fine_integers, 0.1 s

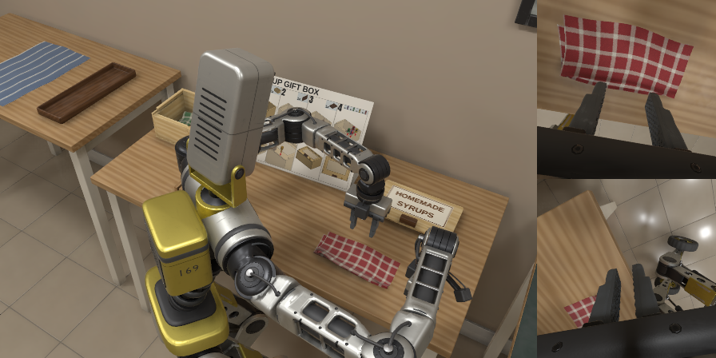R 394 -324 161, 0 0 -100, -92 -40 0, 15. L 416 -55 137, 0 0 -100, 54 -84 0, 45. Base. Camera -191 -792 1150, 30 68 -67, 91 -41 0
39409,-32390,16123,-26253,17245,46,1515,41621,-5471,13736,-30092,-8913,58,4494,0,0,0

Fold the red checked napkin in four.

39427,-32372,16120,-26258,17239,35,1515,41760,-5308,12036,-30045,-9042,-78,4494,0,0,4
